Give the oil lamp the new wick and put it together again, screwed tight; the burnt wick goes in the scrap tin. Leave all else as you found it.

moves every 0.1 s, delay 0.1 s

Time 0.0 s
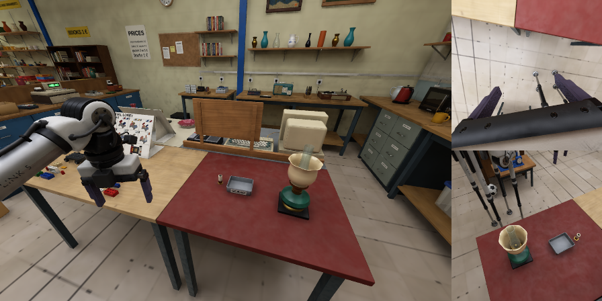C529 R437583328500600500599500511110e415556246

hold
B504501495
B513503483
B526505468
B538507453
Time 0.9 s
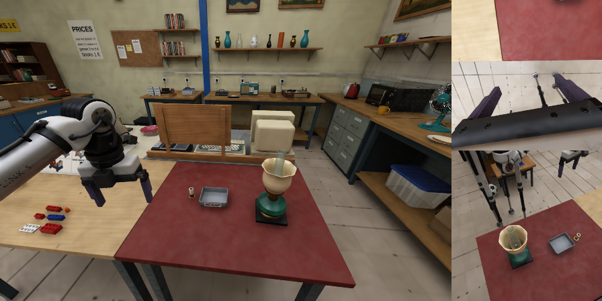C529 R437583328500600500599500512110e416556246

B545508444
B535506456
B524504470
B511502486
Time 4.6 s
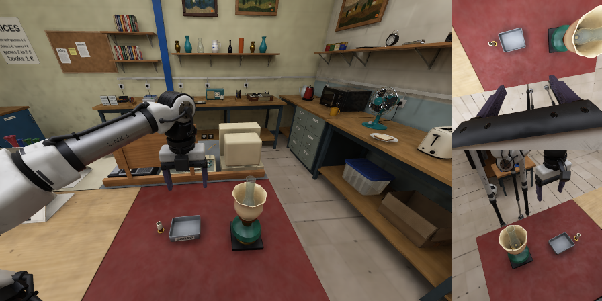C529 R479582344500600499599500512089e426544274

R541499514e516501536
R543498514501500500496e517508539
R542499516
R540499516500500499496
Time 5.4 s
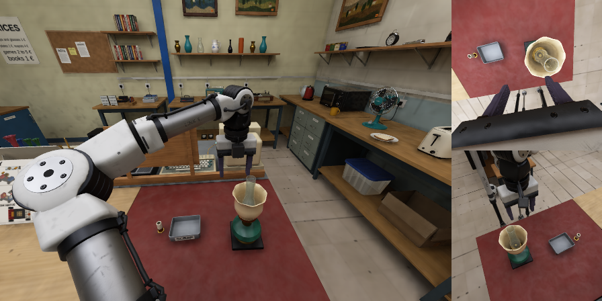C529 R512581356499600499599501512073e442543300

R533498514
R523499510
R512500505
R504500502501500499503
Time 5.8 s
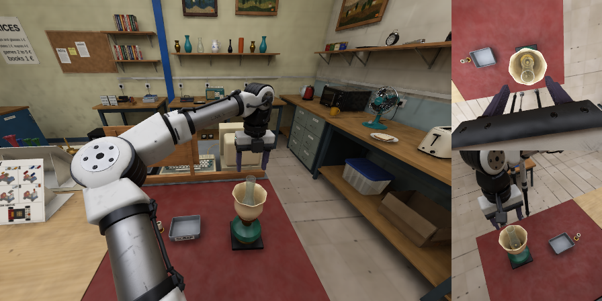C529 R525580362499600499599501512073e454542309

hold
hold
R500500500500501500496
hold
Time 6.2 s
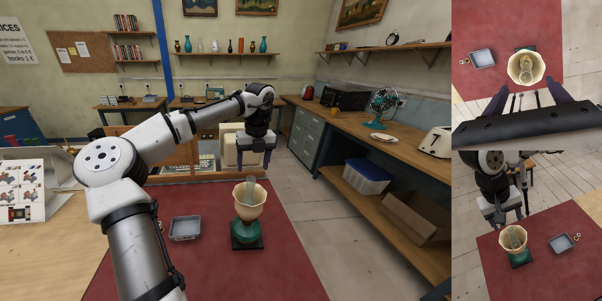C529 R525580362500600500599500512076e454542310

hold
R499500500500500500505
hold
hold
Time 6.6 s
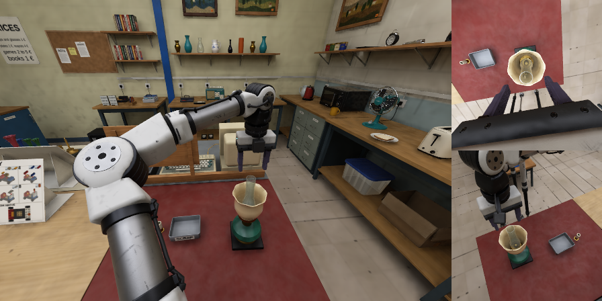C529 R525580362500600500599500511071e454542310

R500507500500500500497
R500515500500500500491
R500525499
R501531499500500500494e494511503
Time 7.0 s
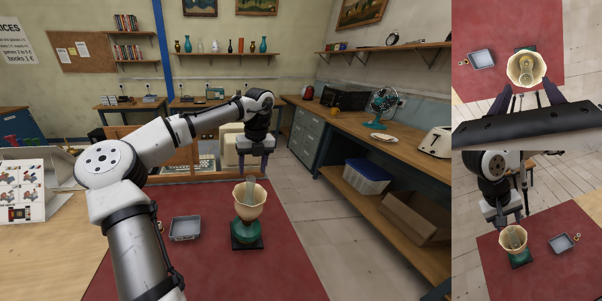C529 R525585362500600500599500511062e453544310

R501534499
R501532499500500500497
R500526499
R500518499
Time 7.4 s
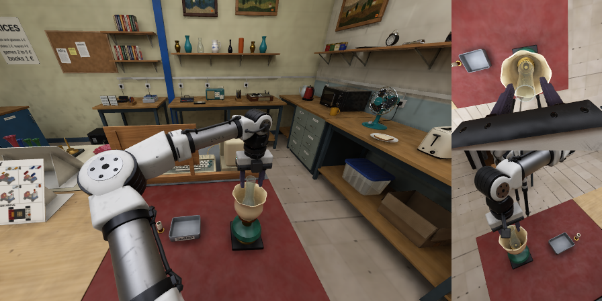C529 R525600361500600500599500511053e450551312

R500510499
hold
hold
hold
R498499501500500500496
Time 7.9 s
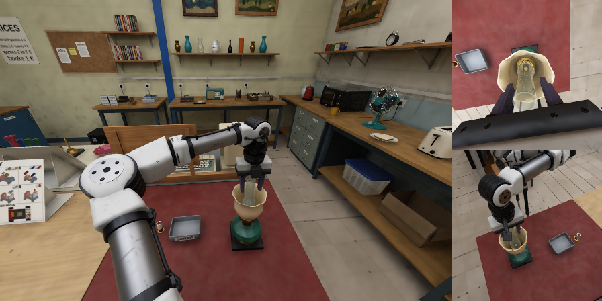C529 R525603361500600500599500511053e450552313

R497499502e499496498
R498500501
hold
R500500500500500500496
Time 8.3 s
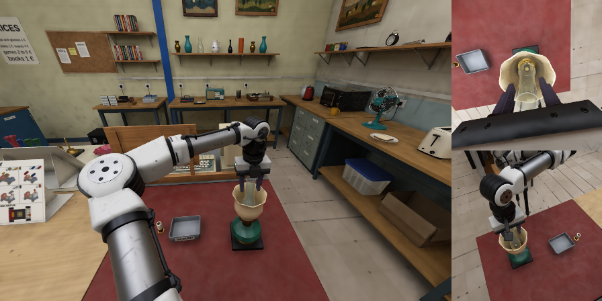C529 R525603361500600500599500511049e449552312

hold
R500500500500500500496
hold
R499500500500500500496
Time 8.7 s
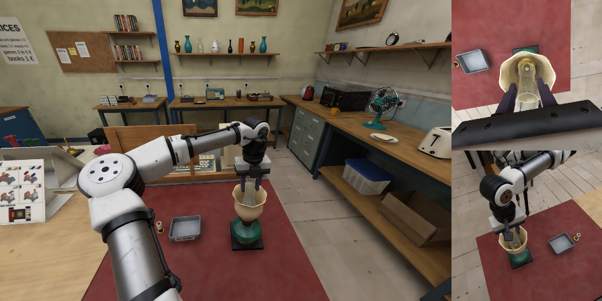C529 R525603362500600500599500511041e449552312

hold
R500500500500500500496
hold
R500500500500500500496
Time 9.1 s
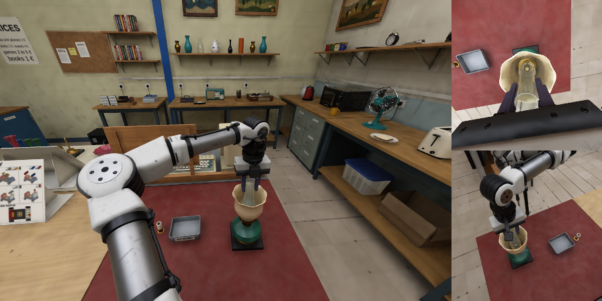C529 R525603362500600500599500511035e449552312

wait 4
R500498500
R500496500
R499492500
R499490500
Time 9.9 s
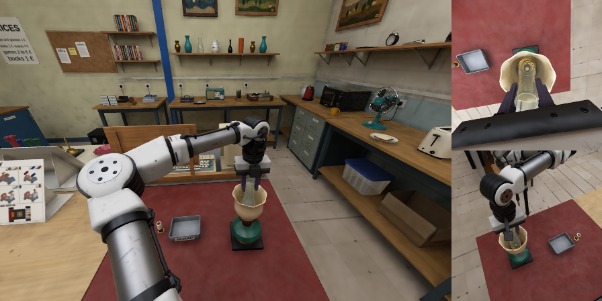C529 R524602362500600500599500511035e449551312

R500489500
R500488501
R500488501
R499489500
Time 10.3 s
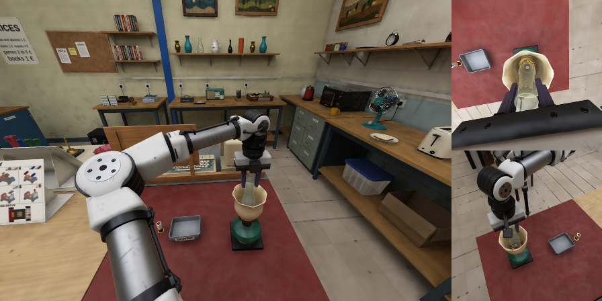C529 R524598362500600500599500511035e450550311

R500492500
R500494500
hold
hold
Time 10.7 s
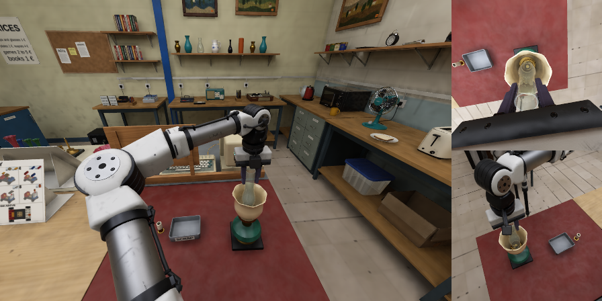C529 R524594362500600500599500511035e450549311

hold
R500491500
R500481499e504489496
R501472499
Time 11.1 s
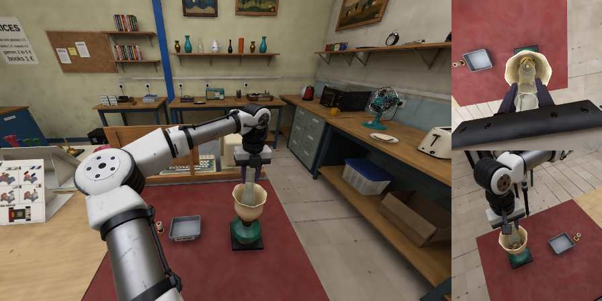C529 R524591362500600500599500511035e451547310

R501466500
R500463500
R501464499
R507470494
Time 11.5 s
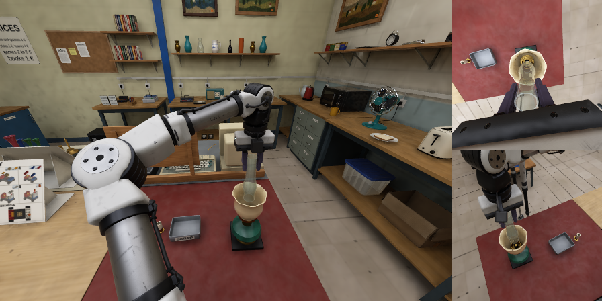C529 R524576361500600500599500511035e455541309

R514478489e510498505
R521489482
R526499476
R529502472
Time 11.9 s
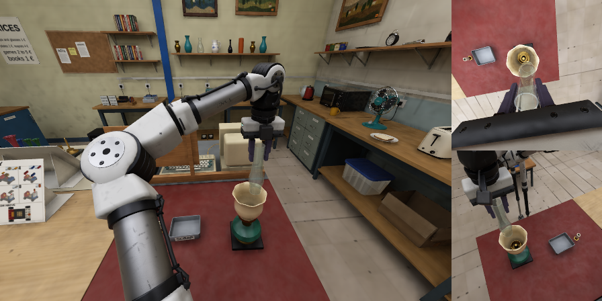C529 R531568355500600500599500511035e459539311

R529503471e510501508
R527503472e511507512
R525504474
R524505475
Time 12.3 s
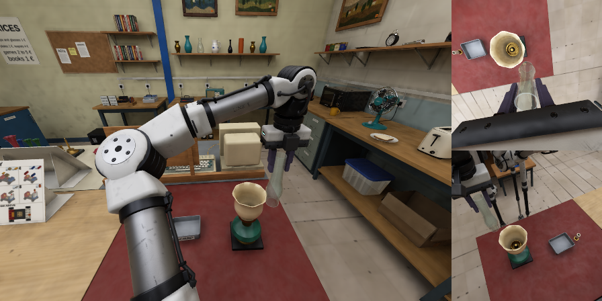C529 R542570345500600500599500511035e462540314

R522508477
R518517482
R513527487
R511532488e503521513
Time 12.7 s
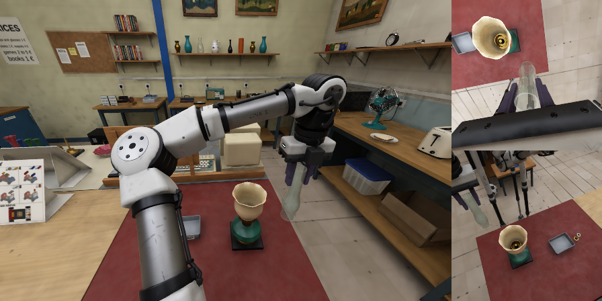C529 R551574335500600500599500511035e466540316

R510534488e504526516
R509535491
R506536495
R504538498
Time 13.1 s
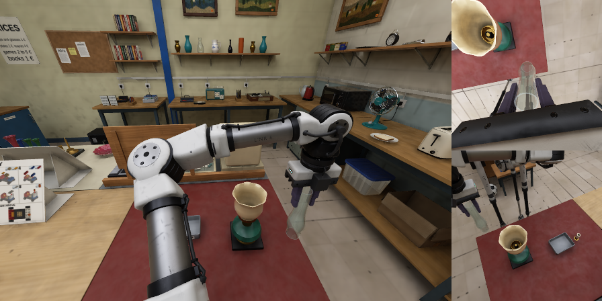C529 R556591330500600500599500511035e468551322

R502538500
R501538501e498515505
R500538501
R500537500
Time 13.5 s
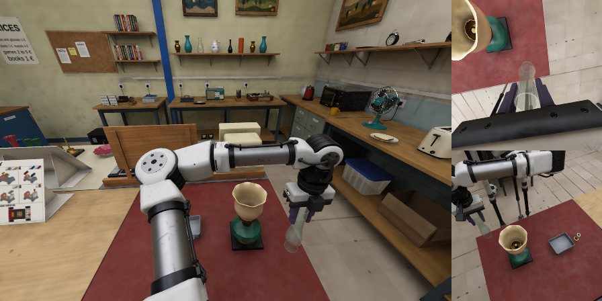C529 R557608330500600500599500511035e467558325

R500537499
R501537500e500514504
R502536500
R500529500
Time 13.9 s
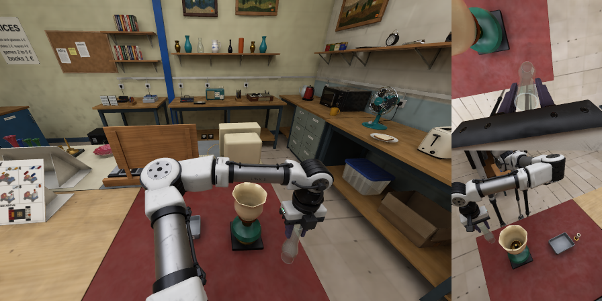C529 R557625330500600500599500511035e467565327

R499520500
R499510500
hold
hold
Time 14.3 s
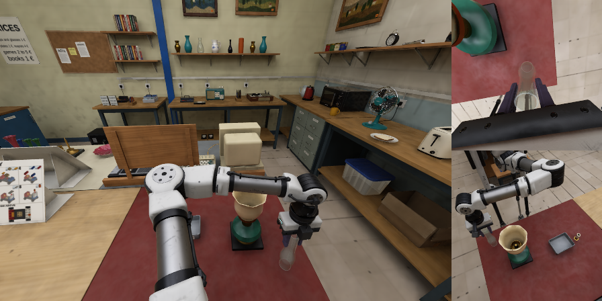C529 R557632330500600500599500511035e467568328

hold
R500501500
R500504501
R499506501
R499507500
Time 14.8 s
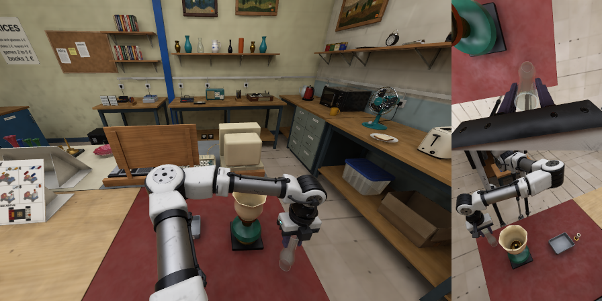C529 R557634330500600500599500511035e467569328

R500506499
R500505499
R500504500
R500503501
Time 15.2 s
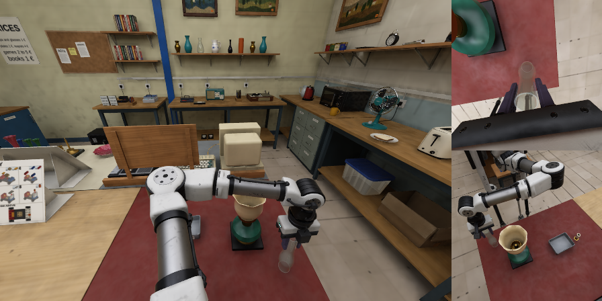C529 R557636330500600500599500511035e467570328

R500502501
R500502500
R500501499
hold
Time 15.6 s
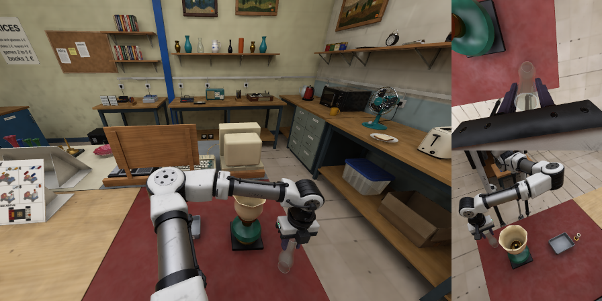C529 R557637330500600500599500511035e467571328

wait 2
R500500500
R500501500
hold
R501501500
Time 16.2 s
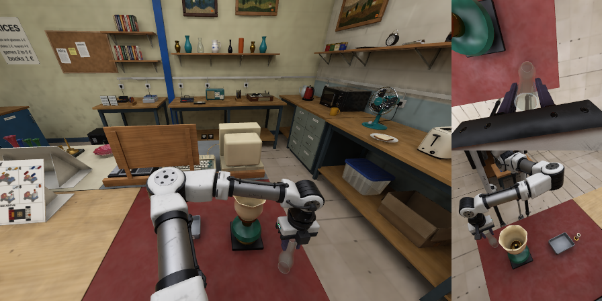C529 R557638330500600500599500511035e467571328

R501502501
R501503501
hold
hold
R500503501500499500523
